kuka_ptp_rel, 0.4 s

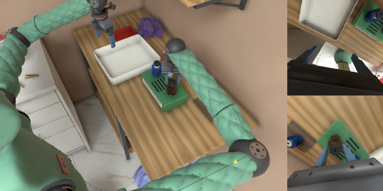R joints 80 22 -80 97 -99 97 29, 767 62 162, 1 0 -100, -70 71 0, 46. L joints 64 65 -43 120 92 -115 52, 631 393 313, 0 0 -100, 0 -100 0, 110. Torso joints 652. Camera 191 -406 974, 40 48 -78, 74 -67 -4

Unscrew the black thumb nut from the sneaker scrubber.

R: PTP_REL {A1 0.00, A2 0.00, A3 -0.03, A4 0.04, A5 0.02, A6 0.04, A7 0.06}
R: GRIP(41.6)
